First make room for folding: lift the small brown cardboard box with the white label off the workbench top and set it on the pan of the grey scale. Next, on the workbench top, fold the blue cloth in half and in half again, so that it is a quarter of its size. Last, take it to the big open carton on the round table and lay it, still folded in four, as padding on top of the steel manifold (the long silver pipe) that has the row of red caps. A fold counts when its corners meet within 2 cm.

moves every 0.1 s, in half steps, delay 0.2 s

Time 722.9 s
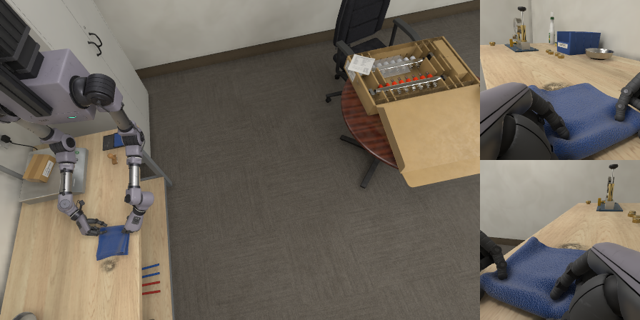C563 R284844325564577502519486403010t515530625i522566626m505544575r489540566l473538560e246775420 L315845327437577493506514599011t516471624i522434625m505457574r489460566l473463560e339775425

R503502496488500500500t500505500i500493500 L500502496490500499500t499496500i500504500
R500502496488500500500t500504500 L499500494488500500500t499495500i500504500
R502500495490500499500t500505500i500493500 L502502495488500500500t499495500i500504500
R501502497493500499500t499507499i499491499 L502502495492500498500t499494500i500505500
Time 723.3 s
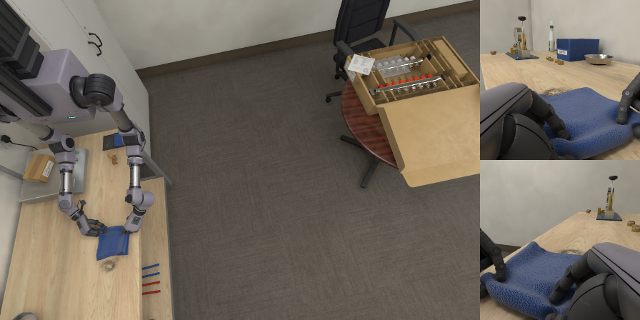C563 R285845324564577496519478404002t516535625i522560626m505544575r489540566l473538560e246775419 L315845326437576488506521598005t516468625i522438625m505457574r489460566l473463560e339775425

R501502497t499507499i499490498 L501502497t499493500i500506500
Ri499489497 Lt498492499i499507499
Rt499507498m500500499r500500499l500500499 Lt498497499i499507499
R500502500t500512496i499487495m500500497r500500498l500500498 Lt499490497i499509497m500500499r500500499l500500499
